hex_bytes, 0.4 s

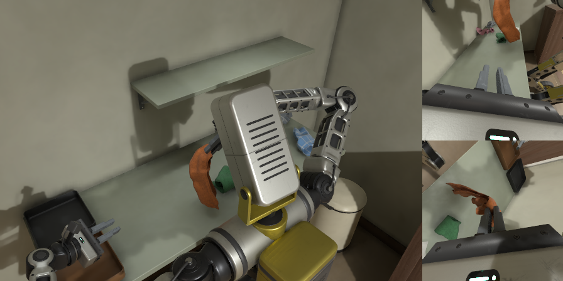R -3 667 834, -68 72 -14, -71 -69 -13, 7. L -277 776 624, 59 28 76, 65 40 -64, 17. Base. Camera 917, 0 60 80, 100 0 0

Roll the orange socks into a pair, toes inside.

7B69895DB65D92B6E0EE4800800800800800800D74800800800
